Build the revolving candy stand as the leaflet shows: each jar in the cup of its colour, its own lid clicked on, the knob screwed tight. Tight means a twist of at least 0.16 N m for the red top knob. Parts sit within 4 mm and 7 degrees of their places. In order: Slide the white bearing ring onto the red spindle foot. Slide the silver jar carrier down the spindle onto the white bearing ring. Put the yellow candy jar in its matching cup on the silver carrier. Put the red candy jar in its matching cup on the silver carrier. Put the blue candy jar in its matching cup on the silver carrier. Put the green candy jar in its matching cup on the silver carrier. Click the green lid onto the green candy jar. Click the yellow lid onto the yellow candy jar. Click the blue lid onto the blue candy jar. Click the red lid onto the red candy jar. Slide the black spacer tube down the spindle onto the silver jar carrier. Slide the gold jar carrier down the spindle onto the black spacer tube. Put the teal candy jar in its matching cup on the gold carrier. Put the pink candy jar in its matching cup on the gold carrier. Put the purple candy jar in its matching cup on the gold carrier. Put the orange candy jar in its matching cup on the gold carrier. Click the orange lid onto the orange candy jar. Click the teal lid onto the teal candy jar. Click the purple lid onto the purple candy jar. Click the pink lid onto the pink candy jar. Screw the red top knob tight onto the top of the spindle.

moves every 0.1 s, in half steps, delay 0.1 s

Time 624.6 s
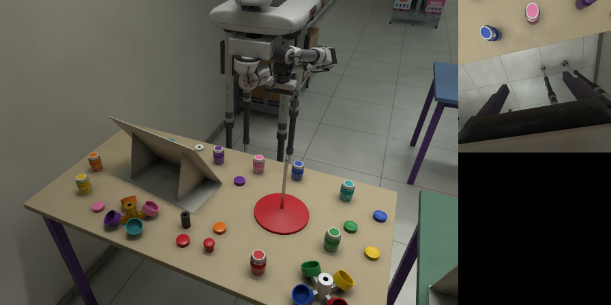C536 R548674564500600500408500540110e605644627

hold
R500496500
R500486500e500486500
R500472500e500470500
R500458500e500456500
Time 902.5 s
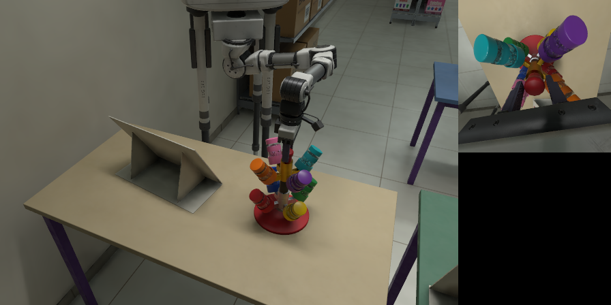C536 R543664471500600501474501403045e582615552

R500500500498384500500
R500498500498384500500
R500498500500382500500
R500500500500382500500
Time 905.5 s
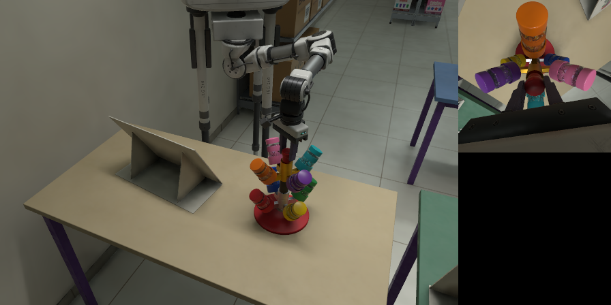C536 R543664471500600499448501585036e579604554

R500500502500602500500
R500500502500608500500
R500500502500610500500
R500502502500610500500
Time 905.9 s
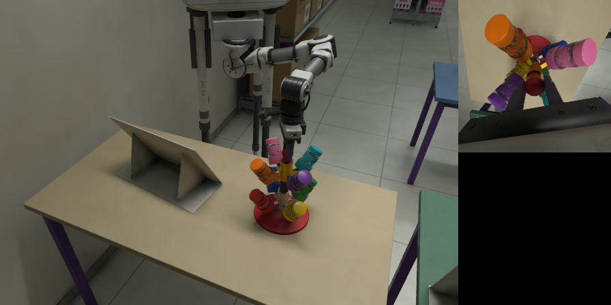C536 R543664471500600499516501599036e581609554

R500502502500610500500
R500502502500610500500
R500502502500610500500
R500502502500610500500
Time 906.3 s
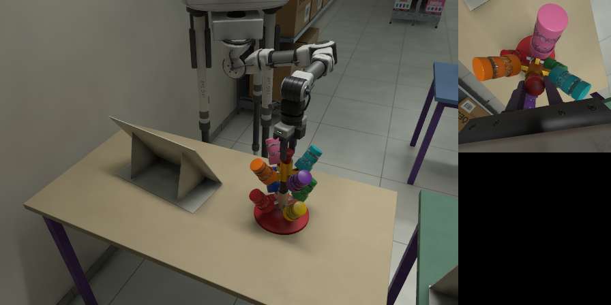C536 R543664471500600499574501568036e582612553

R500502502500610500500
R498502502500610500500e503526494
R498502502500610500500
R500502502500610500500
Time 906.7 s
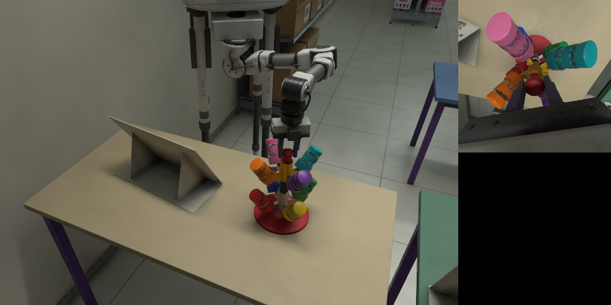C536 R543664471499600500599501488036e583618552

R498502502500610500500
R498502502500610500500
R498502502500610500500
R498502502500610500500
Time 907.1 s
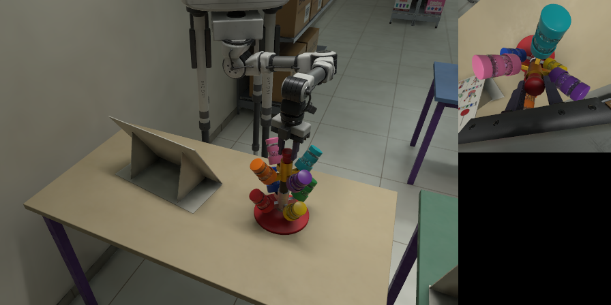C536 R543664471499600500570501429036e583620551

R498502502500610498500e498496496
R498502502500608498500e498486502
R498502502500588500500
R498502502500562500500
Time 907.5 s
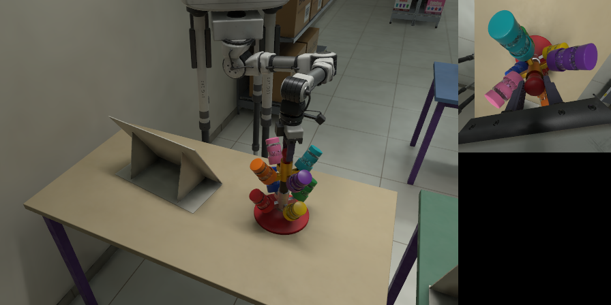C536 R543664471500600501502501400036e583620551

R498502502500546500500
R498502502500542500500
R500500500500492500500
hold
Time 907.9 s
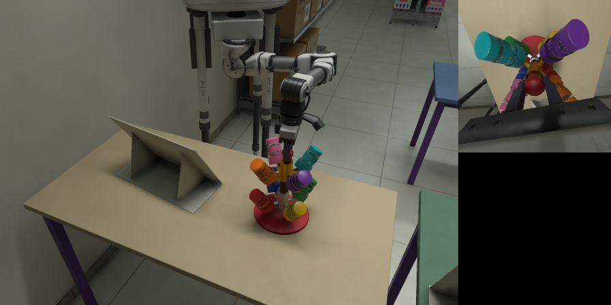C536 R543664471500600500466501406036e583621551

hold
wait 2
R500500500500498500516
hold
hold
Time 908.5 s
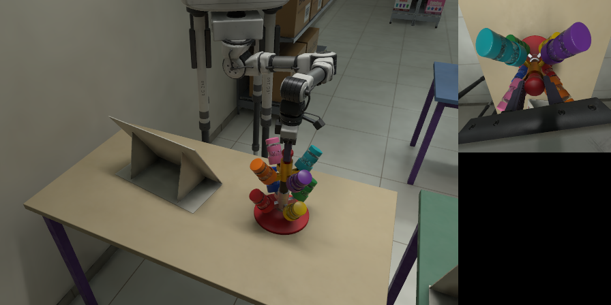C536 R543664471500600500475501403036e583620551

hold
hold
hold
R500494500
R500478502
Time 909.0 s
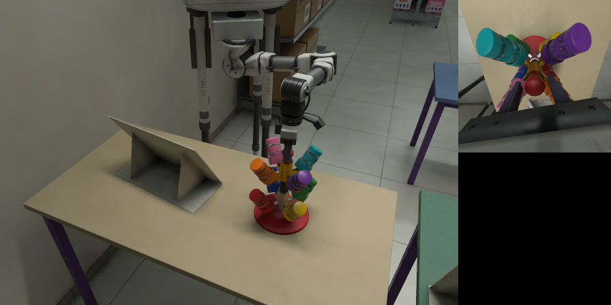C536 R543664471500600500476501403052e583620551

R500454504500500500540
R497426508500500500540e489436511
R492408519500500500540e488422519
R483408544500500500540
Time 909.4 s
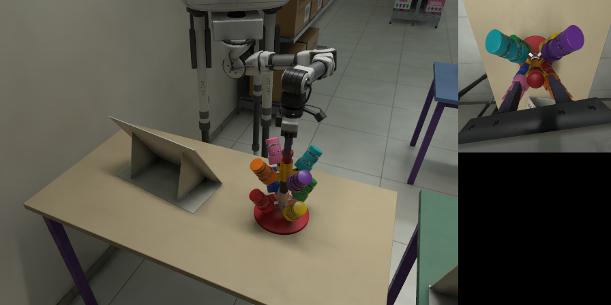C536 R543656472500600501476501403062e582614552

R476424569500500500534
R473448584
R472468586
R476484571
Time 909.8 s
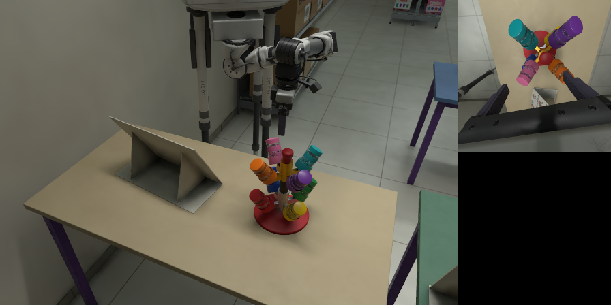C536 R539640484501600500476500403110e582604560

R484494550
R493500527
hold
hold
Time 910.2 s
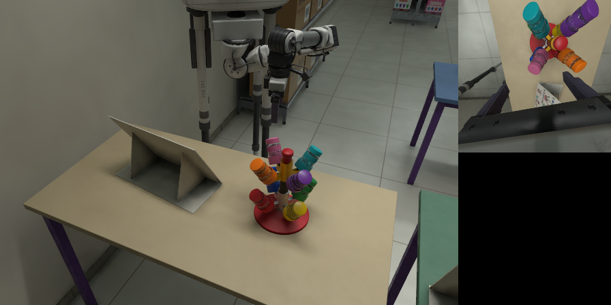C536 R535638495501600500476500403110e585602567

hold
hold
hold
hold
